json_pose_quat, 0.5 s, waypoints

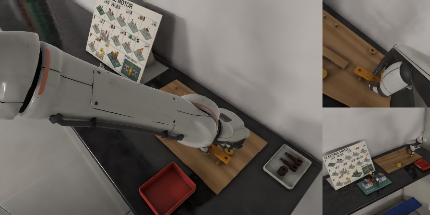R 612 -328 44, 4 -2 -100, 94 -35 4, 8, tips 21 44 176, 22 84 178, 9 62 99, -14 57 88, -30 57 79. Base. Camera 216 -368 606, 60 33 -73, 47 -88 -1
{"arm": {"position": [0.612, -0.328, 0.044], "rotation": [0.018, 0.820, 0.571, 0.011], "gripper": 0.008, "thumb": [0.021, 0.044, 0.176], "index": [0.022, 0.084, 0.178], "middle": [0.009, 0.062, 0.099], "ring": [-0.014, 0.057, 0.088], "little": [-0.030, 0.057, 0.079]}, "base": [0.000, 0.000, 0.000]}

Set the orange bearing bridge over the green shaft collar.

{"arm": {"position": [0.624, -0.223, 0.110], "rotation": [0.013, 0.730, 0.683, 0.016], "gripper": 0.000, "thumb": [0.023, 0.061, 0.171], "index": [0.025, 0.068, 0.173], "middle": [0.009, 0.062, 0.092], "ring": [-0.015, 0.059, 0.080], "little": [-0.030, 0.059, 0.073]}}
